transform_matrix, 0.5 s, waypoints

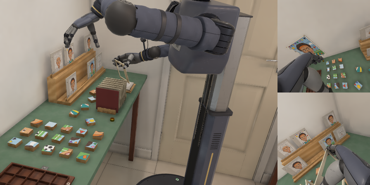R 319 -407 969, 80 34 -49, 36 -93 -5, 96, tips 16 -21 118, 21 114 119, 4 109 124, -13 112 118, -27 101 104. L 508 -30 1183, 0 0 -100, -100 0 0, 96, tips 15 12 123, 21 -106 124, 4 -106 125, -13 -107 122, -28 -104 102. Base. Camera 466 1025 1470, -17 -89 -42, -98 15 8
right matrix: 0.472 0.364 0.803 0.319 0.136 -0.930 0.342 -0.407 0.871 -0.052 -0.489 0.969; gripper: 0.096; thumb: 0.016 -0.021 0.118; index: 0.021 0.114 0.119; middle: 0.004 0.109 0.124; ring: -0.013 0.112 0.118; little: -0.027 0.101 0.104
left matrix: 0.000 -1.000 0.000 0.508 -1.000 0.000 0.000 -0.030 0.000 0.000 -1.000 1.183; gripper: 0.096; thumb: 0.015 0.012 0.123; index: 0.021 -0.106 0.124; middle: 0.004 -0.106 0.125; ring: -0.013 -0.107 0.122; little: -0.028 -0.104 0.102
base: 0.000 0.000 0.000

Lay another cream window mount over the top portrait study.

right matrix: 0.575 0.025 0.818 0.321 -0.002 -0.999 0.032 -0.432 0.818 -0.020 -0.575 0.973; thumb: 0.013 -0.018 0.119; index: 0.021 0.110 0.121; middle: 0.004 0.102 0.125; ring: -0.013 0.108 0.119; little: -0.028 0.104 0.102
left matrix: 0.000 -1.000 0.000 0.508 -1.000 0.000 0.000 -0.030 0.000 0.000 -1.000 1.182
